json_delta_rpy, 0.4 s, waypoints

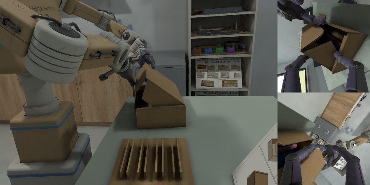R 335 69 945, 5 89 -46, -45 43 78, 50, tips 0 -34 146, 0 33 146. L 429 115 921, 23 -90 -36, -16 33 -93, 61, tips 0 36 145, 0 -42 147. Base. Camera 419 -797 1169, -5 94 -33, 100 3 -7

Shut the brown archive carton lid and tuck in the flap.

{"right": {"position": {"x": 26.6, "y": 1.0, "z": -11.5}, "rotation": {"roll": -0.2, "pitch": -0.4, "yaw": 0.3}, "thumb": {"thumb_x": 0.0, "thumb_y": 0.3, "thumb_z": 0.3}, "index": {"index_x": 0.0, "index_y": 0.2, "index_z": 0.3}}, "left": {"position": {"x": -3.4, "y": -8.3, "z": -5.4}, "rotation": {"roll": 8.5, "pitch": -0.6, "yaw": -4.8}, "grip": 0.47, "thumb": {"thumb_x": 0.0, "thumb_y": 2.9, "thumb_z": 0.3}, "index": {"index_x": 0.0, "index_y": 6.5, "index_z": -0.2}}}
